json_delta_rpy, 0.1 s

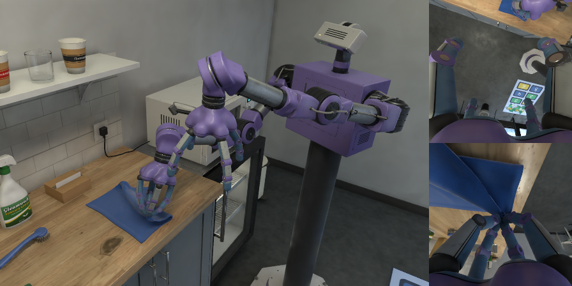R 858 -89 994, 40 15 -90, 30 91 28, 0, tips 0 -11 180, 16 5 179, 2 6 182, -10 -1 181. L 776 139 1275, 1 -6 -100, -11 -99 6, 195, tips 0 110 179, 110 0 179, 0 -110 179, -110 0 179. Camera 1276 827 1772, -54 -71 -45, -81 58 5

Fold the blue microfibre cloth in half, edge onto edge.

{"right": {"position": {"x": 0.3, "y": 0.0, "z": 0.6}}, "left": {"position": {"x": 0.0, "y": -0.1, "z": 0.0}}}
